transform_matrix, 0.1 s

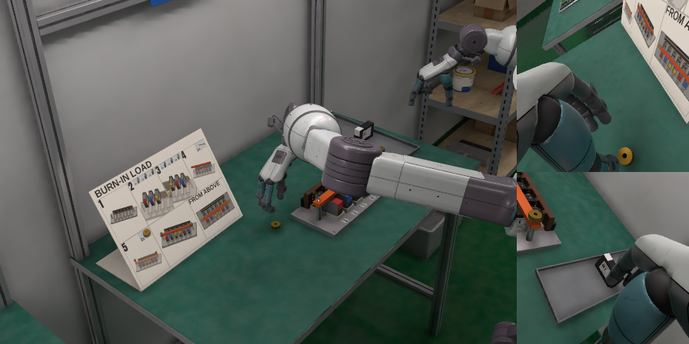R 479 -586 183, 0 0 -100, 97 25 0, 72, tips 21 -5 154, 21 120 155, 9 55 92. L 828 29 104, 1 -2 -100, -20 -98 2, 44, tips 21 -26 153, 34 -90 155, 9 -90 154. Base. Camera 289 1453 1176, 32 -78 -54, -93 -36 -3
right matrix: -0.250 0.968 -0.004 0.479 0.968 0.250 -0.002 -0.586 -0.001 -0.004 -1.000 0.183; gripper: 0.072; thumb: 0.021 -0.005 0.154; index: 0.021 0.120 0.155; middle: 0.009 0.055 0.092
left matrix: 0.979 -0.202 0.006 0.828 -0.202 -0.979 -0.017 0.029 0.009 0.015 -1.000 0.104; gripper: 0.044; thumb: 0.021 -0.026 0.153; index: 0.034 -0.090 0.155; middle: 0.009 -0.090 0.154
base: 0.000 0.000 0.000

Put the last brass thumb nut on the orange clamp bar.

right matrix: -0.250 0.968 -0.003 0.478 0.968 0.250 0.000 -0.586 0.001 -0.003 -1.000 0.183; gripper: 0.071; middle: 0.009 0.054 0.092
left matrix: 0.996 -0.090 0.004 0.826 -0.090 -0.996 -0.008 0.030 0.005 0.008 -1.000 0.073
